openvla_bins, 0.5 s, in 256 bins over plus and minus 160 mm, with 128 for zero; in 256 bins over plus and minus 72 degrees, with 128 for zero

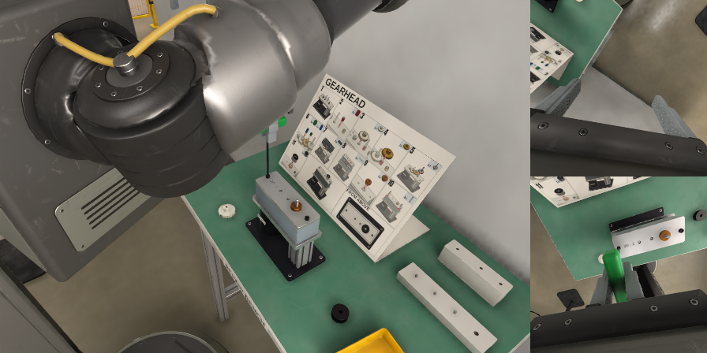R 6 -91 753, 1 73 68, 49 59 -64, 17. L -178 -412 883, 0 73 68, -83 -37 41, 110. Base. Camera 1554, 0 -73 -68

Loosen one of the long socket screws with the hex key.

128 128 128 128 117 117 0 128 128 128 128 128 128 255 128 128 128
